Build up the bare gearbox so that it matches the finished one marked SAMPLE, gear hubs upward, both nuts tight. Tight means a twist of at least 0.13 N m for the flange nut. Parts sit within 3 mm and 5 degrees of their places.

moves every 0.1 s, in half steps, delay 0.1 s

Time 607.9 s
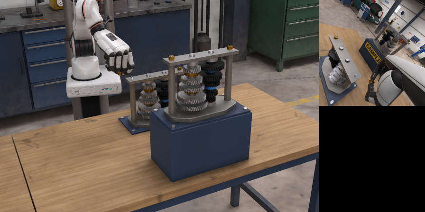C525 R455653654500600499582500443004t525548655i526582657m509564591r486560582l469558574e398582768

R541512550
R529518536
R517520523
R506518511
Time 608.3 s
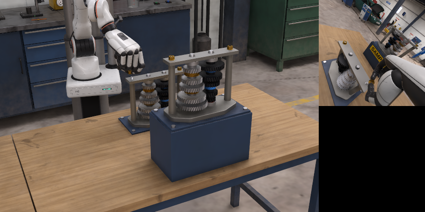C525 R464657663500600499583500444004t525548655i526582657m509564591r486560582l469558574e399580775

R500510506
hold
hold
hold
R499500501501500499500
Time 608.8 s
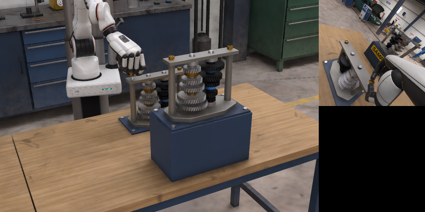C525 R465659664500600499583500444004t525548655i526582657m509564591r486560582l469558574e399580776

R499502501
R497504500501500499500
R497506500
R499506501
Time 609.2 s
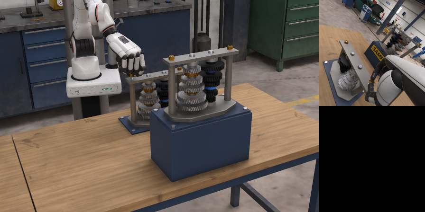C525 R465660664501600500583499444004t525548655i526582657m509564591r486560582l469558574e399580775

R499504501
R497502503
R497502503
R499502501
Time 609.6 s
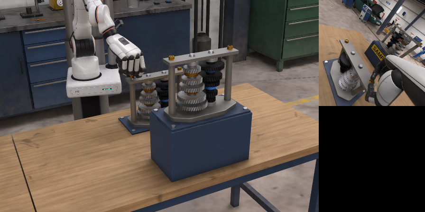C525 R465661664501600500583499444004t525548655i526582657m509564591r486560582l469558574e399580775

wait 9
Rt500501499i500499499m500500502r500500502l500500501
Rt500496500i500504500m500500503r500499503l500499502
Rt498495500i501505500m500500504r500499504l501499503
Rt494497500i506503500m500500504l501499503
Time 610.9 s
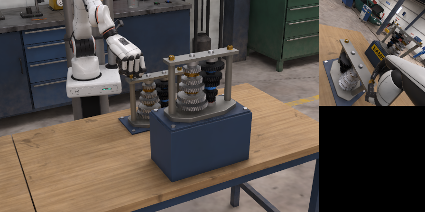C525 R465662664501600500583499444005t525547655i526583656m509564593r486560584l469558575e399580775

Rt489502500i511498500m500500503r500500503l501500503
Rt487506500i512494500m500500503
Rt491507500i507494500r500500502l500500502
Rt498506500i502494500m500500502r500500502
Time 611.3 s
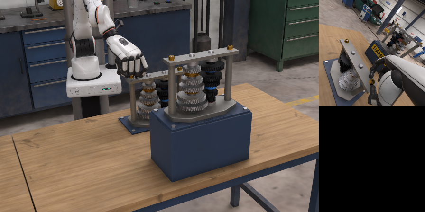C525 R465662664501600500583499444006t513546655i537584657m509564598r486559587l470557579e399580775

Rt503507499i497494499
Rt505507499i495493498m500500501
Rt505504499i496496498m500500501l501500501
Rt505503499i497498499r500500501
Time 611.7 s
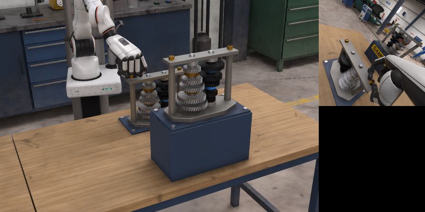C525 R465662664501600500583499444000t511553655i537576656m509564600r486559589l469557580e399580775

Rt507502499i497498499
Rt508502498i496499498m500500501
Rt509502498i495499498
Rt509503498i494498498
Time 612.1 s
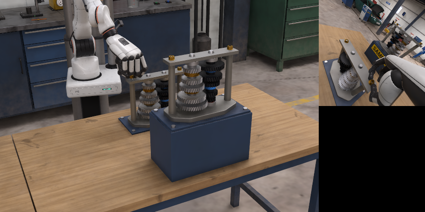C525 R465661664501600500583499444000t515551656i535579657m509563601r486559590l470557581e399580775

Rt509503498i495498498
Rt508504498i496497498
Rt507505498l500500501
Rt503499500i498501500r500499501
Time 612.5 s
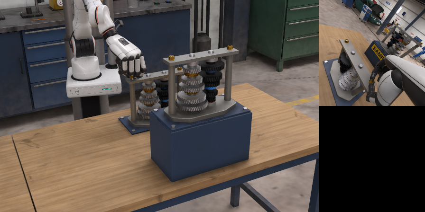C525 R465662664501600500583499444003t523548655i527582657m509563601r486559590l470557581e399580775

Rt502496500i499504500
Rt500495500i499505500
Rt496497500i503503500
Rt489501500i509499500
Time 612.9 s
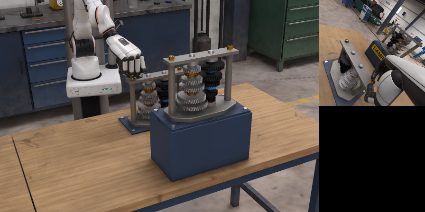C525 R465662664501600500583499444009t526544655i525586657m509564601r486558591l470557582e399580775

Rt486505500i513495500
Rt487507500i510494500
Rt494506499i504494499
Rt501506499i499494499
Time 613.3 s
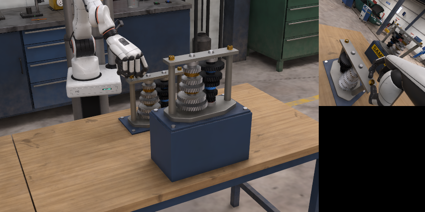C525 R465662664501600500583499444003t511548655i539582657m509564601r486558591l470557582e399580775

Rt505507498i496493498
Rt506505499
Ri497497499
Rt506502499i497498499
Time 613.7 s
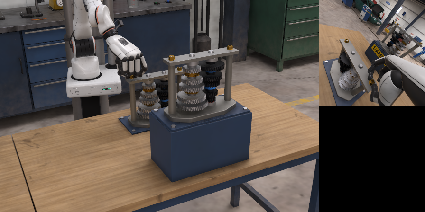C525 R465662664501600500583499444000t511553655i537576656m509564601r486558591l470557582e399580775

Rt507502499i496499499
Rt508502498i495499498
Rt508502498i494499498
Rt509503498i494498498
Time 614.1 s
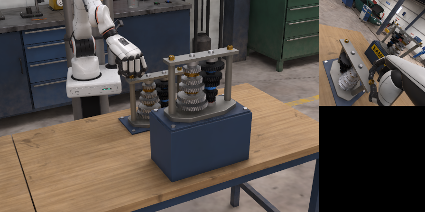C525 R465662664501600500583499444000t516550656i534579657m509564601r486558591l470557582e399580775

Rt509504498i495497498
Rt508504498i497497498
Rt504500499i498501500
Rt502497500i499503500
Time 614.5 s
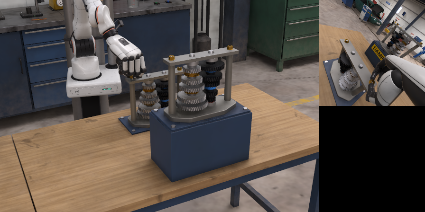C525 R465662664501600500583499444003t524548655i526582657m509563601r486558591l470557582e399580775

Rt501495500i499505500
Rt498496500i501504500
Rt492499500i507501500
Rt487503500i512497500
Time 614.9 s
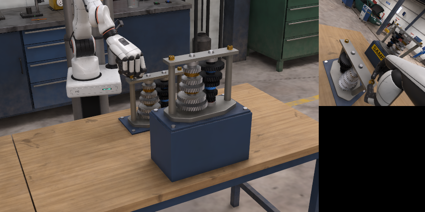C525 R465662664501600500583499444010t526544655i525586657m509564601r486558591l470557582e399580775

Rt486507500i512494500
Rt492507499i507494499
Rt499507499i501494499
Rt504507499i497494498
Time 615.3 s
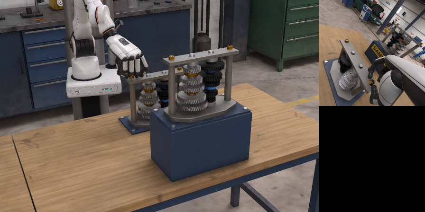C525 R465662664501600500583499444001t510549655i540581657m509564601r486558591l470557582e399580775

Rt505506499i496494498
Rt505504499i497496499
Rt506503499i497497499
Rt506502499i496498499
